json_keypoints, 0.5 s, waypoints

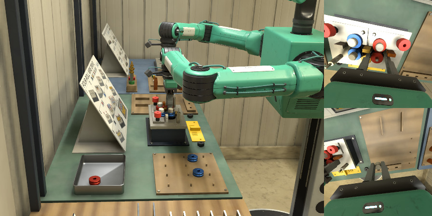R 542 -249 161, 0 0 -100, 6 -100 0, 19. L 540 -48 93, 0 0 -100, 5 -100 0, 46. Base. Camera 613 1374 633, -3 -93 -36, -100 2 3
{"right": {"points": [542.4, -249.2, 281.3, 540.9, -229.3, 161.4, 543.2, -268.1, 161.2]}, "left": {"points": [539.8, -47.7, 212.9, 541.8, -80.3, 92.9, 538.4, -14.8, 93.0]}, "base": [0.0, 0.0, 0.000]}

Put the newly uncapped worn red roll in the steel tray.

{"right": {"points": [542.5, -248.6, 281.3, 541.5, -238.1, 161.3, 542.6, -258.1, 161.2]}, "left": {"points": [540.1, -46.4, 212.3, 541.0, -58.3, 92.3, 539.7, -34.3, 92.3]}, "base": [0.0, -0.1, 0.000]}
